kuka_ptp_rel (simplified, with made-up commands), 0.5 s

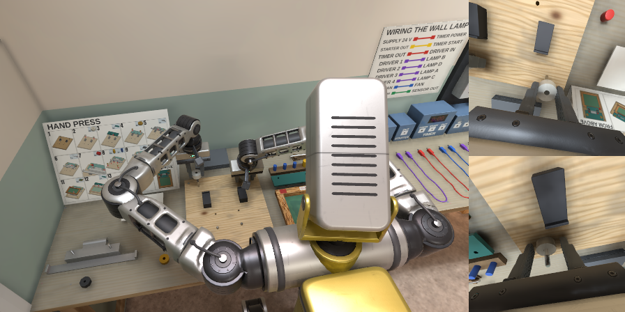R joints 104 -6 -111 77 -91 68 -95, 482 94 35, 33 0 -94, 0 100 1, 47. L joints 99 50 -95 90 96 -92 40, 488 268 92, 1 0 -100, 1 100 0, 31. Torso joints 321. Base. Camera -216 230 814, 72 -10 -68, -17 -99 -3

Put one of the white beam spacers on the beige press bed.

R: PTP_REL {A1 2.30, A2 0.51, A3 2.14, A4 -0.15, A5 2.24, A6 2.61, A7 -1.36}
L: GRIP(20.8)
